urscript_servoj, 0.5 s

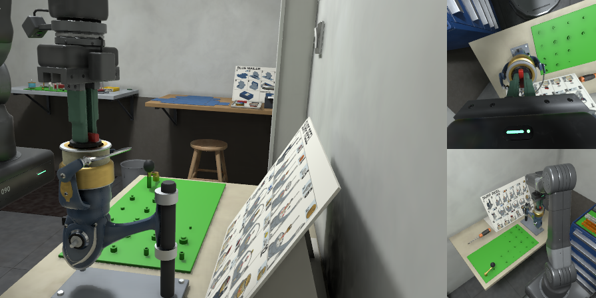R joints 26 32 83 0 65 166, 475 -273 253, 0 0 -100, 20 98 0, 9. Torso joints 471. Base. Camera 747 -768 373, -13 96 -25, 99 15 5
servoj([0.4510, 0.5612, 1.4493, 0.0024, 1.1315, 2.8895])
rq_move(234)
set_torso([0.471])
set_base([0.000, 0.000, 0.0000])

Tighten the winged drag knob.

servoj([0.4522, 0.5619, 1.4476, 0.0023, 1.1338, 2.8904])
rq_move(145)
set_base([0.000, 0.000, -0.0001])
